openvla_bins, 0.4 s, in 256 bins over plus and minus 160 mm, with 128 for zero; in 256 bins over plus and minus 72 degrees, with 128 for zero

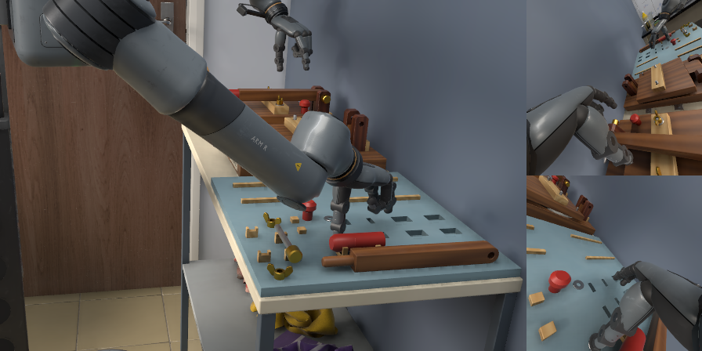R 162 73 1003, 11 87 49, 72 -41 57, 96, tips 17 -13 122, 29 106 123, 6 107 124, -13 40 67. L 81 -288 1580, 9 97 20, -73 -7 68, 56, tips 17 3 124, 28 -95 125, 6 -44 75, -13 -41 66. Base. Camera 1246, 6 -94 -34

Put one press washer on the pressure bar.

112 125 133 128 128 128 254 128 128 128 128 128 128 128 128 128 128 128 128 128 128 128 128 128 128 148 128 128 128 128 128 128 128 128 128 128 128 128 128 128 128
